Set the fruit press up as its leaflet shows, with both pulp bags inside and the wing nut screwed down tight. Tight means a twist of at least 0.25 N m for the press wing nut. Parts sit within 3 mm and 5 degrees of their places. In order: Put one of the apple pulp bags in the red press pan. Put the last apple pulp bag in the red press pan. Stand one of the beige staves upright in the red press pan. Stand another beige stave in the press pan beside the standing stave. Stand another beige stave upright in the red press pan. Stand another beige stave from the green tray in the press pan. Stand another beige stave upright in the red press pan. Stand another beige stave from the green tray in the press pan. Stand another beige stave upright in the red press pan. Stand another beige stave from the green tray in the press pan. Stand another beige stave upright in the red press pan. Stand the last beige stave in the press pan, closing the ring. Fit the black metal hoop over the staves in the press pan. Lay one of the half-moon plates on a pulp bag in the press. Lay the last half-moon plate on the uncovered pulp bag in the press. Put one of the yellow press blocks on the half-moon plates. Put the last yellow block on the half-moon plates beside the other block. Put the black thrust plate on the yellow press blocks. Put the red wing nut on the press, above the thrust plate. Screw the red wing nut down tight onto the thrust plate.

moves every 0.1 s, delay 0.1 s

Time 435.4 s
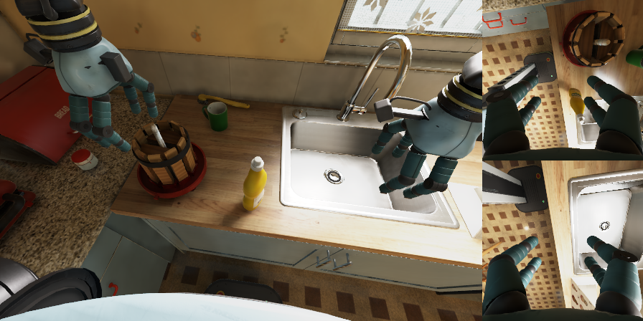C553 R567570299500600500524500597070t519457631i519543631m481544631r481457631e623540253 L451557314500600500527500596070t519543631i519457631m481457631r481543631e388526278 E507553

B502446492
B502444492
B503441492
B503439492
B503437491
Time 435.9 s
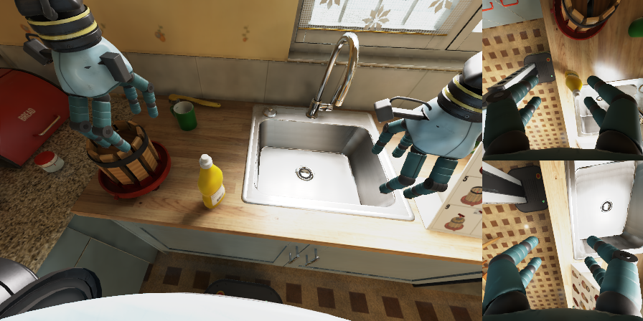C553 R567570299500600500524500597070t519457631i519543631m481544631r481457631e623540253 L451557314500600500527500596070t519543631i519457631m481457631r481543631e388526278 E507553

B503435491
B503433491
B503432490
B503430490
B503429490
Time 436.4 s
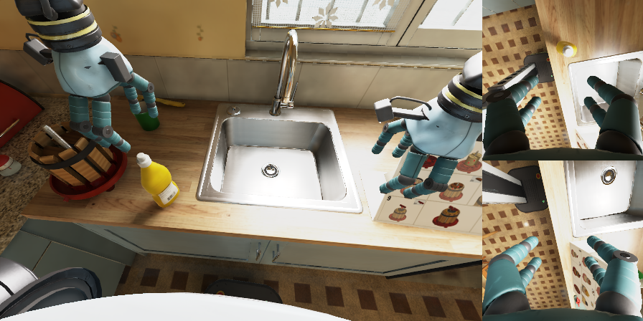C553 R567570299500600500524500597070t519457631i519543631m481544631r481457631e623540253 L451557314500600500527500596070t519543631i519457631m481457631r481543631e387526278 E507553

B503428490
B503428490
B504427490
B504427490
B503427490
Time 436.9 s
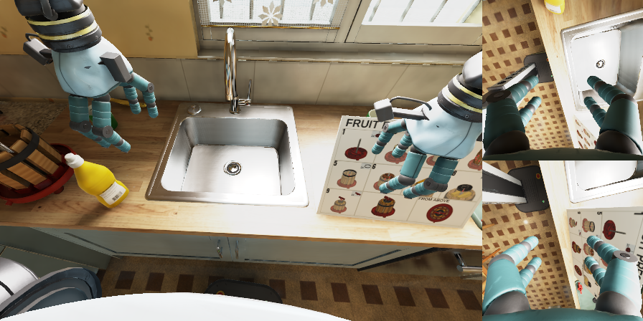C553 R567570299500600500524500597070t519457631i519543631m481544631r481457631e623540253 L451557314500600500527500596070t519543631i519457631m481457631r481543631e387526278 E507553

B503427490
B503427490
B503427490
B503428490
B503429490
